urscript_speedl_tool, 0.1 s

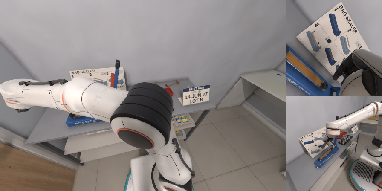R -340 460 376, 33 94 6, -14 -1 99, 36, tips 21 27 177, 22 107 178, 9 62 105, -14 57 94, -30 56 85. Base. Camera 1449, 0 69 72, 100 0 0

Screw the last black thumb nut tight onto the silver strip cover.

speedl(in_tool([0.020, -0.037, -0.042, 0.00, 0.00, 0.00]), a=5)
rq_move(185)
set_thumb([0.000, 0.000, 0.000])
set_index([0.000, 0.000, 0.000])
set_middle([0.000, 0.000, 0.000])
set_ring([0.000, 0.000, 0.000])
set_little([0.000, 0.000, 0.000])
set_base([0.000, 0.000, 0.00])
